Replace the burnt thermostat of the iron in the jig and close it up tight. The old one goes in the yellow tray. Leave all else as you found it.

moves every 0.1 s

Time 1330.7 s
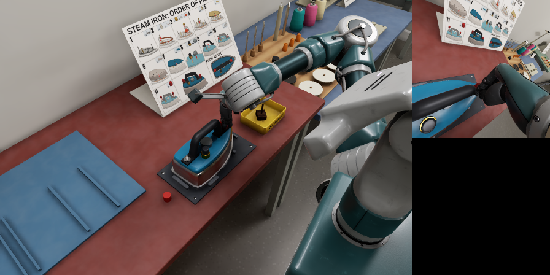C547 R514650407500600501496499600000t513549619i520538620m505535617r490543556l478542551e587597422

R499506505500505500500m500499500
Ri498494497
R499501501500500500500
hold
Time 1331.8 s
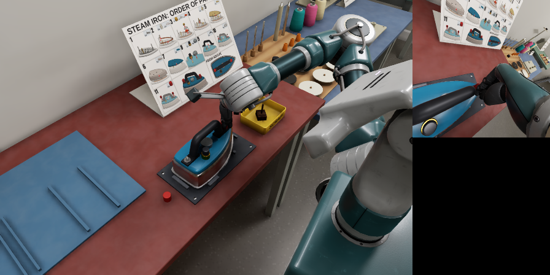C547 R514649406500600500498500600000t513549619i520538620m505535617r490543556l478542551e586596422

R498497501t504504499i501502501m501506504
R498496501t503502499i500502501
R498494501t503501499i500503501m501506504
R499493501t503501499
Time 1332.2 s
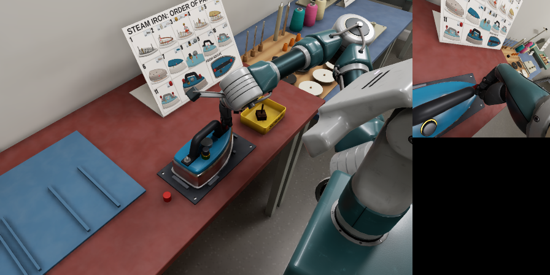C547 R514649407500600500498500600000t513548620i521539621m504536618r490543556l478542551e586596422

R499493501t503501500i501502501m501507505
R499493500t503501500
hold
Rt503501500
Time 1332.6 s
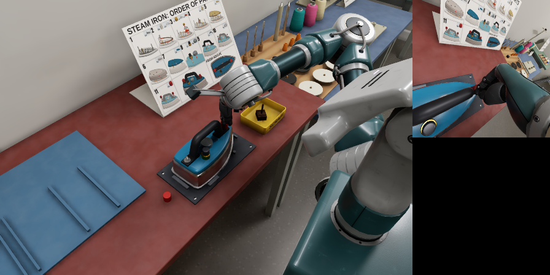C547 R514647407500600501498499600000t514549620i521540622m505537618r490543556l478542551e586595422

Rt502498501i501505502m501509505
hold
R500499498t502495501i502506502m501511505r500499501
Rt501486503i503514503m501519506r500498504l501498503
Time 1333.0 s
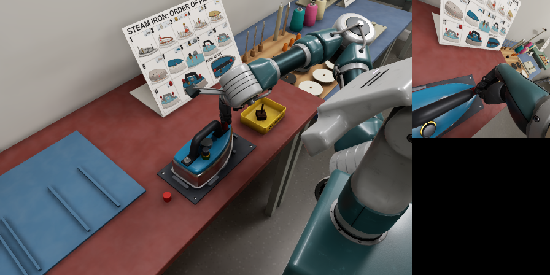C547 R514647407500600500498500600000t514550620i522542622m505538618r490543556l478542551e586595422

Rt501477504i503520503m501524506r500498508l500498505
Rt500474506i502519503m501528508r500500507l501497506
Rt500474506i501518503r500499506l500499506
Ri499510501m501514504
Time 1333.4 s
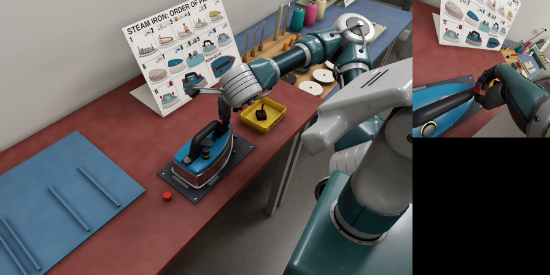C547 R513647407500600500498500600020t515529624i524563625m506564625r490541565l479539558e586595422

Rt500496500
Rm500502500
hold
hold
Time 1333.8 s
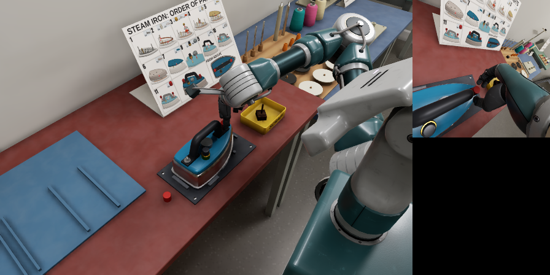C547 R514647407500600500498500600029t515524624i523569626m506569625r490540566l479539560e586595422

R500500499500496500500
R500500499500491500500
R500499499500486500500
R500499500500484500500
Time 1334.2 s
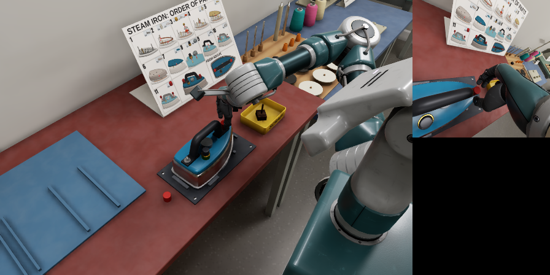C547 R513647407500600500482500598029t515524624i523569626m506569625r490540566l479539560e590597422

R500500500500483500500
R500500500500482500500
R500500500500482500500
R500500500500483500500
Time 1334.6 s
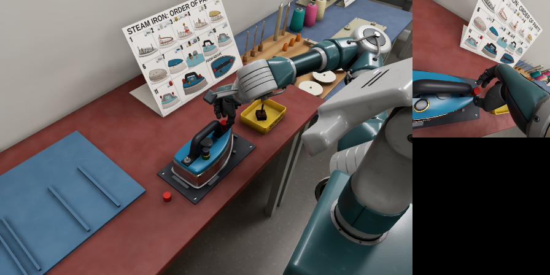C547 R513647408500600500457500590029t515524624i523569626m506569625r490540566l479539560e598602422

R499500500500483501500
R499500500500482501500
R500500500500482500500
R500500499500483500500
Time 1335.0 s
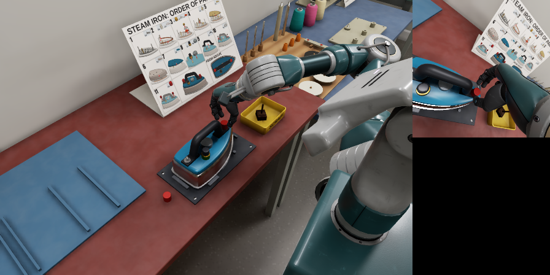C547 R513647408500600500435500576029t515524624i523569626m506569625r490540566l479539560e605608420

R499499499500483500500
R499499499500483500500
R500500500500484501500
R500500500500485501500
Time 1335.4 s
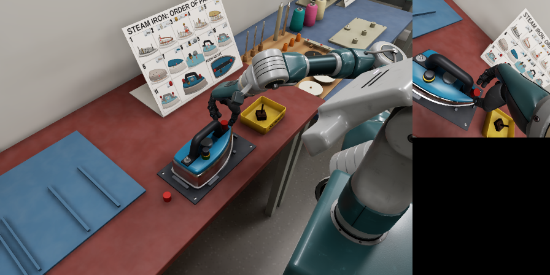C547 R513647409500600500418500557029t515524624i523569626m506569625r490540566l479539560e611612418

R500499499500489500500
hold
hold
hold
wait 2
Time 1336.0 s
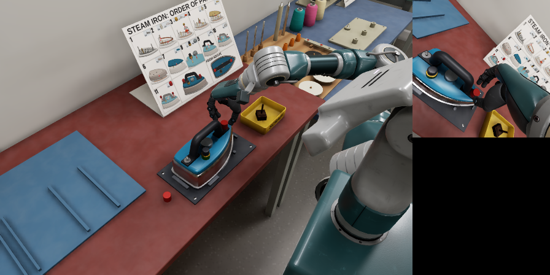C547 R512647409500600500414500551029t515524624i523569626m506569625r490540566l479539560e613613418

R500503499e504496499
R500505499
R500507499
R500507499
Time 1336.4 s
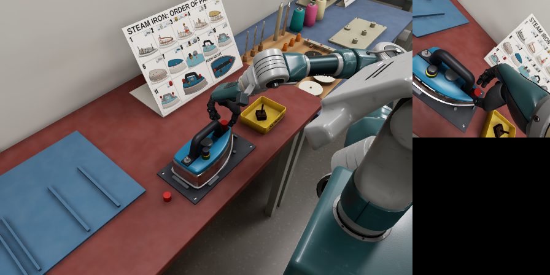C547 R512649409500600500414500551029t515524624i523569626m506569625r490540566l479539560e613612418

R500506498
R500506498
hold
hold
